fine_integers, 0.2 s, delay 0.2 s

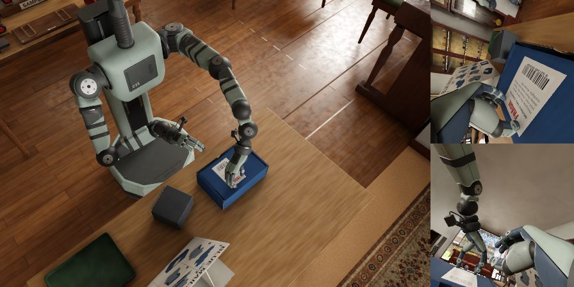R 526 -17 926, 89 34 -31, 40 -24 89, 16, tips 13 25 104, 20 53 105, 5 53 105, -9 34 55. L 687 21 871, 38 0 -93, -7 100 -3, 44, tips 13 -11 104, 17 -68 106, 4 -68 105, -10 -68 102. Base. Camera 1063 -432 2017, -40 36 -84, 66 75 1
52603,-1694,92607,15755,15575,14777,1607,1270,2471,10430,2016,5346,10500,512,5332,10520,-851,3395,5543,68654,2051,87064,-1044,27523,-257,4407,1272,-1112,10411,1741,-6779,10561,378,-6778,10489,-1008,-6811,10195,0,0,0

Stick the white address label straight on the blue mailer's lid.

52691,-1917,92777,15757,15577,14781,2504,1270,1921,10430,2016,5946,10500,512,5932,10520,-853,3395,5553,68659,2219,86977,-1054,27563,-137,4302,1272,-1102,10492,1824,-6620,10575,376,-6772,10494,-1011,-6792,10193,24,0,0
